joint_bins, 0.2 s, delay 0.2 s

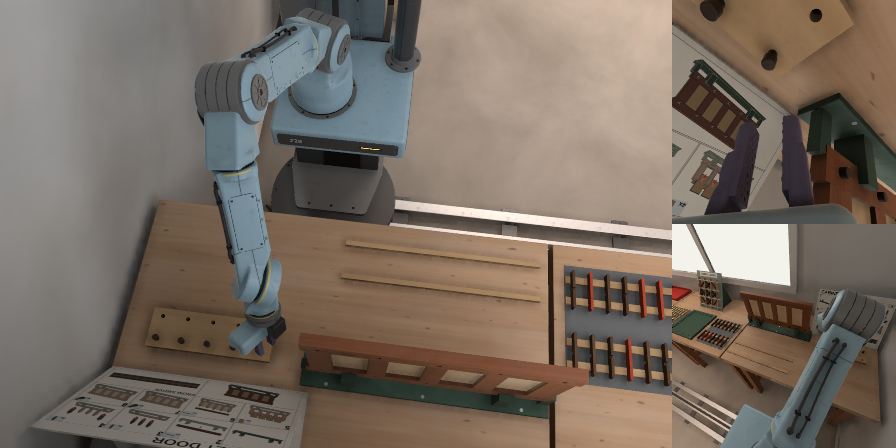R joints 16 50 21 94 -37 23 -42, 680 -17 94, 34 6 -94, -81 53 -26, 21. Torso joints 592. Base. Camera 940 180 1287, -40 -8 -91, -14 99 -2

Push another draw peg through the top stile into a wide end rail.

124 137 125 105 129 170 118 76 128 128 128 128
